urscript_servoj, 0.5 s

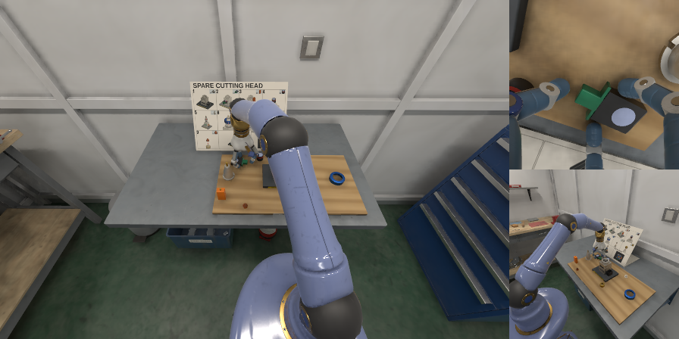R joints -15 48 3 68 -3 65 -64, 617 166 28, 0 0 -100, 15 99 0, 55, tips 0 -36 147, 31 18 147, -31 18 146. Torso joints 505. Base. Camera 18 147 647, 66 -3 -75, -5 -100 0
servoj([-0.2595, 0.8309, 0.0532, 1.1837, -0.0445, 1.1260, -1.1097])
rq_move(156)
set_thumb([0.000, -0.036, 0.147])
set_index([0.031, 0.018, 0.147])
set_middle([-0.031, 0.018, 0.146])
set_torso([0.505])
set_base([0.000, 0.000, 0.0000])

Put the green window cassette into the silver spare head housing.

servoj([-0.2593, 0.8318, 0.0532, 1.1836, -0.0447, 1.1244, -1.1097])
rq_move(175)
set_thumb([0.000, -0.029, 0.147])
set_index([0.025, 0.014, 0.147])
set_middle([-0.027, 0.016, 0.146])
